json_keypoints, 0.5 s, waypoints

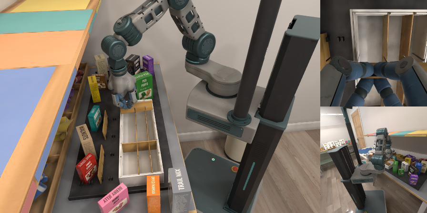R 369 304 121, -3 -8 -100, -99 10 2, 4, tips 0 -12 156, 12 0 156, 0 11 156, -11 0 156. Base. Camera -158 868 704, 42 -66 -62, -85 -53 -1
{"arm": {"points": [373.1, 314.0, 240.1, 381.4, 302.7, 120.3, 357.3, 305.2, 120.8], "thumb": [0.0, -12.0, 156.1], "index": [12.0, 0.0, 156.4], "middle": [0.0, 11.2, 156.3], "ring": [-11.1, 0.0, 156.5]}, "base": [0.0, 0.0, 0.000]}

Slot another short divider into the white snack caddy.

{"arm": {"points": [374.9, 315.2, 231.9, 381.4, 304.2, 112.2, 361.5, 306.2, 112.6], "thumb": [0.0, -0.4, 149.8], "index": [-6.0, -1.0, 144.4], "middle": [0.0, -7.0, 144.9], "ring": [6.9, -1.0, 145.5]}, "base": [-0.1, 0.0, 0.000]}
